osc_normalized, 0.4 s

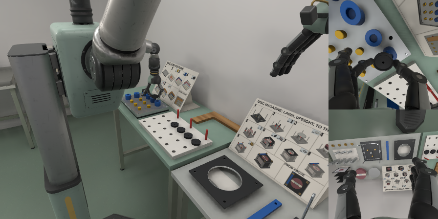R 402 -538 499, 0 0 -100, 0 100 0, 126, tips 0 -75 145, 23 74 147, 0 74 147, -23 74 147. L 526 430 88, 0 0 -100, 71 -71 0, 43, tips 0 31 145, 23 -78 145, 0 -29 146, -23 -84 143. Base. Camera -68 -729 622, 45 77 -45, 87 -50 1

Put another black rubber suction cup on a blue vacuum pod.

[0.000, 0.002, 0.001, 0.000, 0.000, 0.000, -1.00, 0.000, 0.000, 0.000, 0.000, 0.000, 0.000, 0.000, 0.000, 0.000, 0.000, 0.000, 0.000, 0.057, 0.535, 0.024, 0.000, 0.000, 0.000, 0.56, 0.000, 0.000, 0.000, 0.000, 0.000, 0.000, 0.000, 0.000, 0.000, 0.000, 0.000, 0.000, 0.000, 0.000, 0.000]
